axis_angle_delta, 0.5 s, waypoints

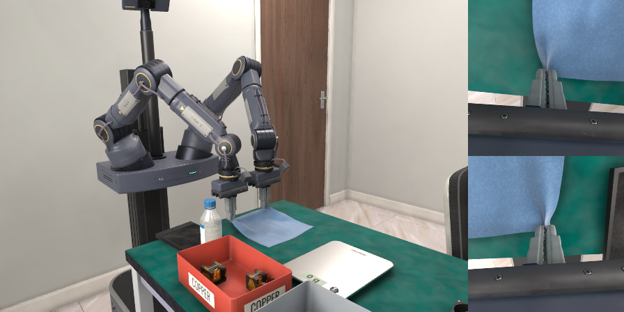R 538 -18 32, 0 0 -100, 4 -100 0, 2. L 533 132 31, 0 0 -100, 4 -100 0, 2. Camera 1345 -614 431, -78 59 -20, 61 79 -3

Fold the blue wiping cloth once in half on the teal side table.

right position: -1.4 -0.1 12.1; rotation: -0.05 0.74 -0.67 0.7; gripper: 0.0
left position: -1.3 -0.1 12.1; rotation: 0.61 0.80 -0.01 0.8; gripper: 0.0
